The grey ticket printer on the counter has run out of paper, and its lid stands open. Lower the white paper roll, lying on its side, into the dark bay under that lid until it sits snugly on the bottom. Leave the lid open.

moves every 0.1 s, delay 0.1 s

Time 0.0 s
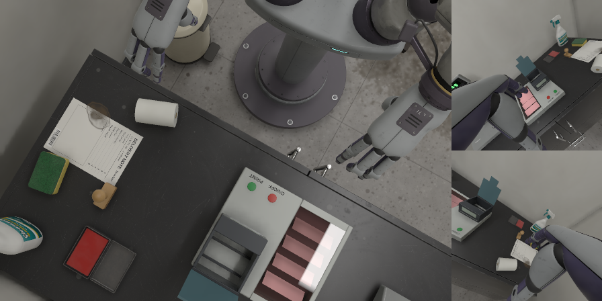C584 R474678312500600500443500418105t516488636i528615637m506616638r482616634 L562674274500600500557500582106t517512636i528385637m506384638r482384634

hold
Rm500499500
Rm500481500r501490502
Rm500458495r504459498
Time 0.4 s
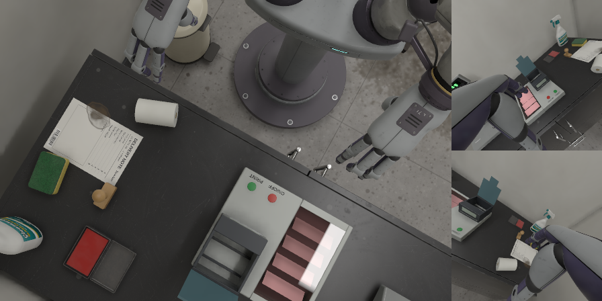C584 R474678312500600500443500418105t516488636i528615637m506614638r482615634 L562674274500600500557500582106t517512636i528385637m506384638r482384634

Rm500436476r506431479
Rm500442461r505433459
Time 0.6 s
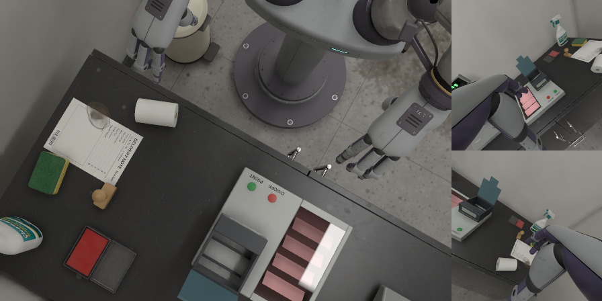C584 R474678312500600500443500418095t516488636i528615637m505584636r485587635 L562674274500600500557500582106t517512636i528385637m505384638r482384634

Rr503461465
Rr501484475
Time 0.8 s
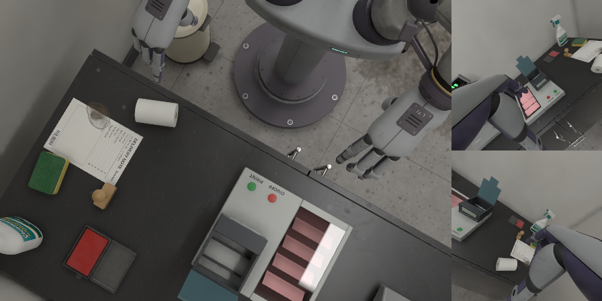C584 R474678312500600500443500418074t516488636i528615637m506543609r489540607 L562674274500600500557500582106t517512636i528385637m505384638r482384634

Rr500495488
Rr500497492
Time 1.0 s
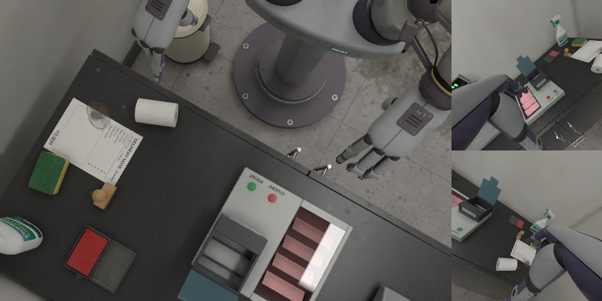C584 R474678312500600500443500418071t517488636i528615637m506537599r489532593 L562674274500600500557500582106t517512636i528385637m505384638r482384634

R498502498502498500500
R496505495504495500500
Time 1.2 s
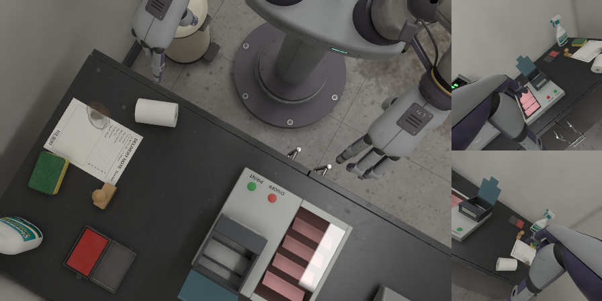C584 R474678312499600500443500418071t517488636i528615637m505537599r489531589 L562674274500600500557500582106t517512636i528385637m505384638r482384634

R493508492506492500500
R492511492507489500500
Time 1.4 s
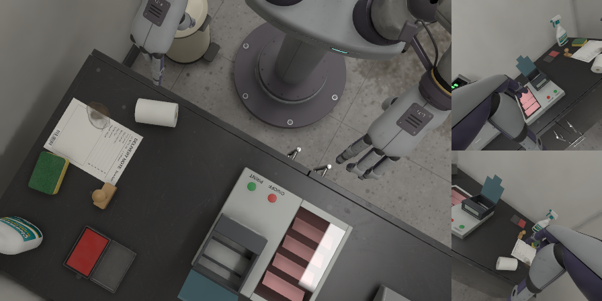C584 R473679311499600504447503415071t517488636i528615637m506537599r489530588 L562674274500600500557500582106t517512636i528385637m505384638r482384634

R492512491508486500500
R493512491508484500500
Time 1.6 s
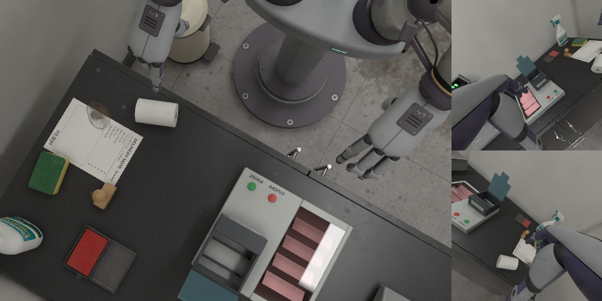C584 R472681310499600508453507412071t517488636i528615637m505537599r489530588 L562674274500600500557500582106t517512636i528385637m505384638r482384634

R493513491507483500500
R493513492506483500500
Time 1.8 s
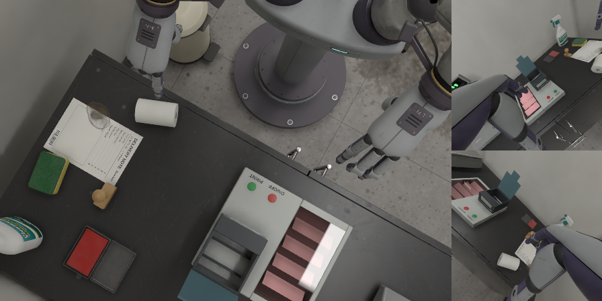C584 R470684307497599516466514407071t517488636i528615637m506537599r489530588 L562674274500600500557500582106t517512636i528385637m505384638r482384634

R494513492505482500500
R495513493505481500500
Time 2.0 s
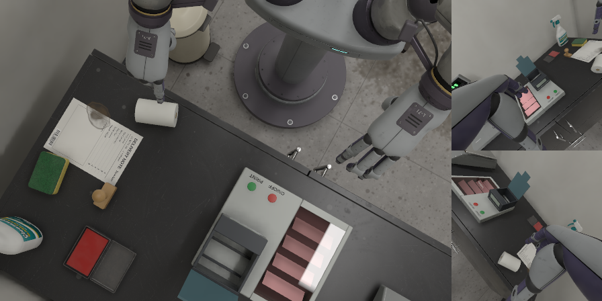C584 R468687306495598519479518404071t517488636i528615637m505537599r489530588 L562674274500600500557500582106t517512636i528385637m506384638r482384634

R495512494503482500500
R495513494502482500500
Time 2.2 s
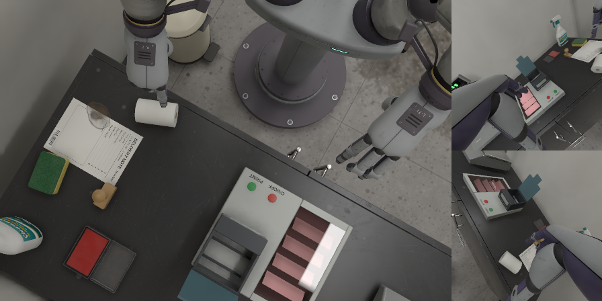C584 R467689305492597521490520403071t517488636i528615637m505537599r489530588 L562674274500600500557500582106t517512636i528385637m505384638r482384634

R495513495502481499500
R496512495501481499500
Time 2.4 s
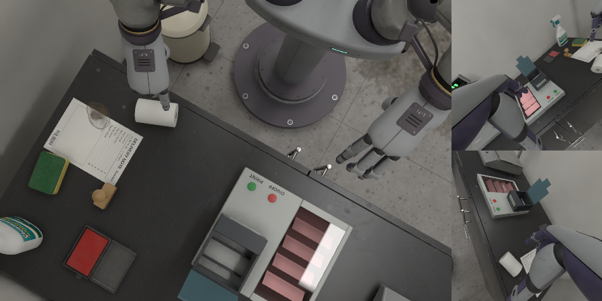C584 R466693303489597522507522403071t517488636i528615637m506537599r489530588 L562674274500600500557500582106t517512636i528385637m506384638r482384634

R496512495500482499500
R496513495499482500500
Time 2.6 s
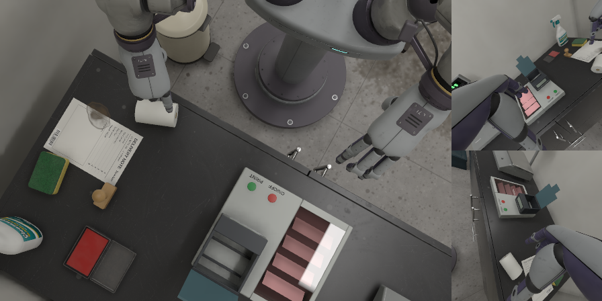C584 R465695302487597520520523405071t517488636i528615637m506537599r489530588 L562674274500600500557500582106t517512636i528385637m506384638r482384634

R496514495498481500500
R496513496498481499500
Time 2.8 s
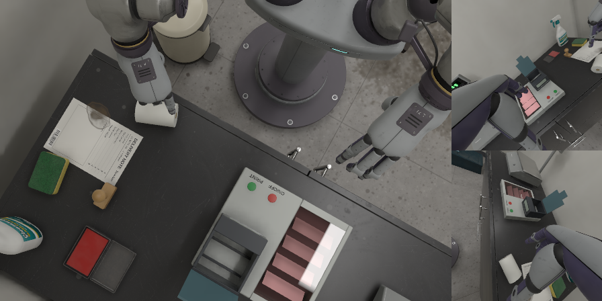C584 R464698300484597518533522408071t517488636i528615637m505537599r489530588 L562674274500600500557500582106t517512636i528385637m506384638r482384634

R497513497497482499500
R497514497496482499500
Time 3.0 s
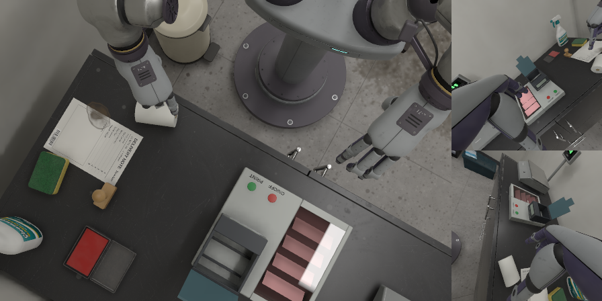C584 R463701299483598514546520414071t517488636i528615637m506537599r489530588 L562674274500600500557500582106t517512636i528385637m506384638r482384634

R497514497495482500500
R496515496495482500500
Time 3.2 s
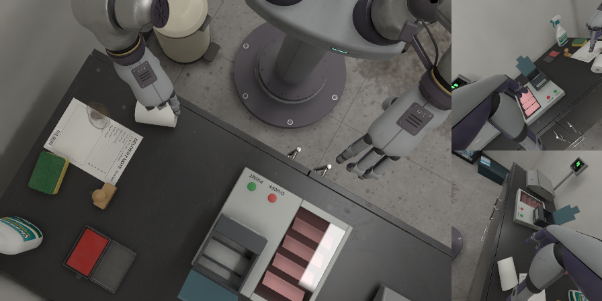C584 R462704298482598508558517420071t517488636i528615637m506537599r489530588 L562674274499600500557500582106t517512636i528385637m505384638r482384634

R496514497494482499500
R495515497494483499500
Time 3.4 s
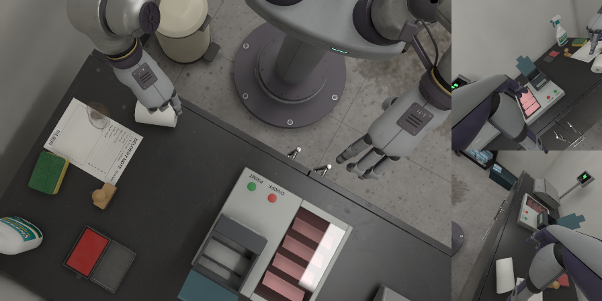C584 R462707298481598503566515426071t517488636i528615637m505537599r489530588 L562674274499600500557500582106t517512636i528385637m506384638r482384634

R495515498493483500500
R495516497492483500500
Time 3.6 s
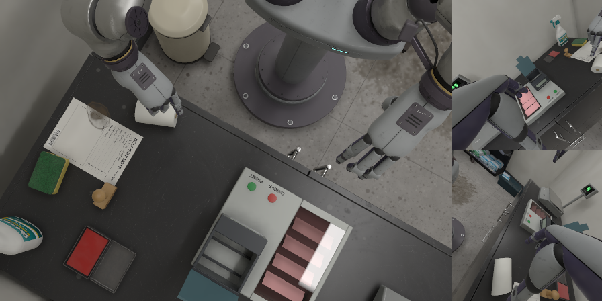C584 R461711296482598494577510437071t517488636i528615637m506537599r489530588 L562674274499600500557500582106t517512636i528385637m505384638r482384634

R495515497491484499500
R495516497490484499500
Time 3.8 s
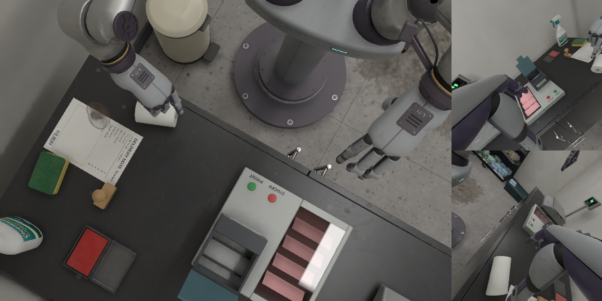C584 R460714295484598485584506447071t517488636i528615637m506537599r489530588 L562674274499600500557500582106t517512636i528385637m505384638r482384634

R494518498489485500500
R494519498488485500500
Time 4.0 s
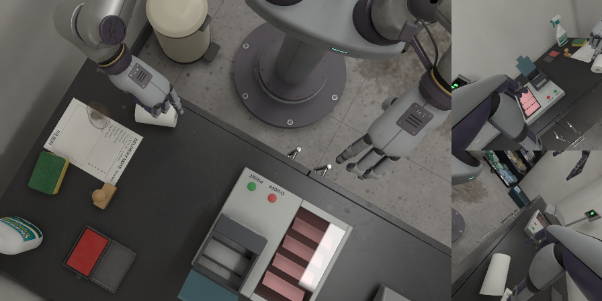C584 R459717294487596476590502457071t517488636i528615637m506537599r489530588 L562674274499600500557500582106t517512636i528385637m505384638r482384634

R493519498489487500500
R493517498490489500500
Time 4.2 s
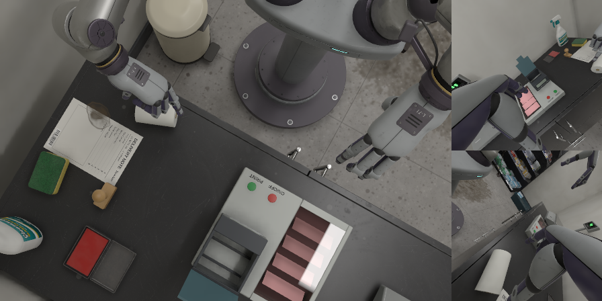C584 R457721293490594466594498467071t517488636i528615637m505537599r489530588 L562674274499600500557500582106t517512636i528385637m506384638r482384634

R495514498491491499500
R496512498493494499500
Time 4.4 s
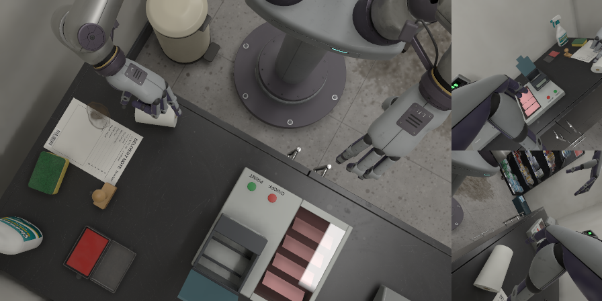C584 R456725293493591459597496474071t517488636i528615637m506537599r489530588 L562674274499600500557500582106t517512636i528385637m505384638r482384634

R498508498496497500500
hold
